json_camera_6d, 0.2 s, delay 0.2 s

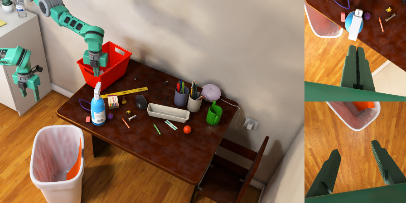R -583 -20 1575, -8 71 70, 94 28 -18, 59. L -280 -127 1654, -7 71 71, 99 14 -4, 2. Base. Camera 2184, 7 -71 -70
{"right": {"position": [-0.583, -0.020, 1.575], "rotation": [0.326, -0.650, 0.686, 0.942, 0.283, -0.180], "gripper": 0.059}, "left": {"position": [-0.280, -0.127, 1.654], "rotation": [0.132, -0.694, 0.708, 0.989, 0.145, -0.042], "gripper": 0.002}, "base": [0.000, 0.000, 0.000]}

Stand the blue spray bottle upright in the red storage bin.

{"right": {"position": [-0.582, -0.020, 1.575], "rotation": [0.325, -0.652, 0.685, 0.943, 0.282, -0.179], "gripper": 0.059}, "left": {"position": [-0.287, -0.084, 1.698], "rotation": [0.148, -0.694, 0.705, 0.986, 0.158, -0.052], "gripper": 0.050}, "base": [0.000, 0.000, 0.000]}
